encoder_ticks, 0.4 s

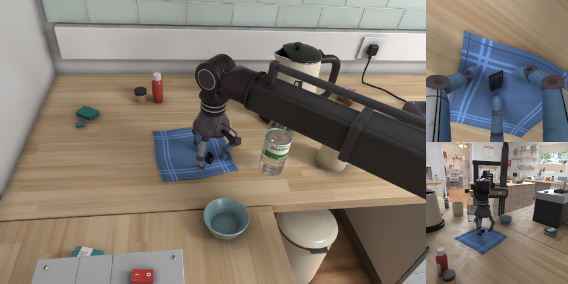R joints -1 179 182 0 -90 -45, 851 15 15, 0 0 -100, 70 71 0, 58, tips 0 -37 147, 32 18 147, -32 18 147. Torso joints 641. Camera 484 544 623, 42 -63 -66, -79 -61 7
2036,179,182,2050,1025,1542,58,0,-37,147,32,18,147,-32,18,147,641

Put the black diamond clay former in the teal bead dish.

2036,179,182,2049,1023,1542,59,0,-37,147,33,19,147,-32,18,147,644
